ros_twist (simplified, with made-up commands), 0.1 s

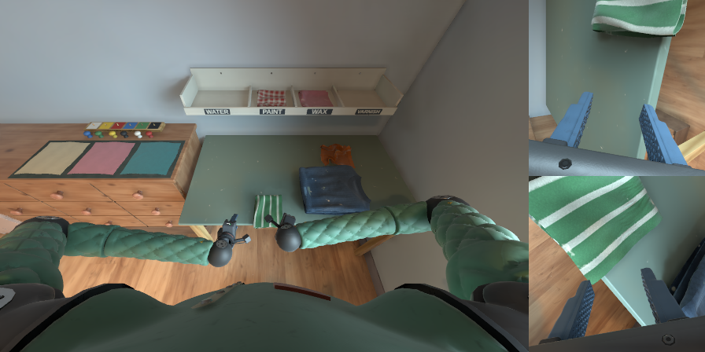R 470 -86 841, 62 -1 -78, 72 -38 58, 53. L 469 137 839, 81 -10 -58, -57 9 -81, 52. Base. Head 0 52. Camera 135 1 1621, 61 0 -79, 0 -100 0

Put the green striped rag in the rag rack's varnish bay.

right_twist: {linear: {x: -0.029, y: 0.009, z: 0.000}, angular: {x: -0.28, y: -0.42, z: 0.50}}
right_gripper: {position: 0.050}
left_twist: {linear: {x: -0.028, y: -0.066, z: -0.017}, angular: {x: -0.01, y: -0.14, z: 0.00}}
left_gripper: {position: 0.048}
cmd_vel: {linear: {x: 0.000, y: 0.000}, angular: {z: 0.00}}
head: {pan: 0.00, tilt: 0.00}
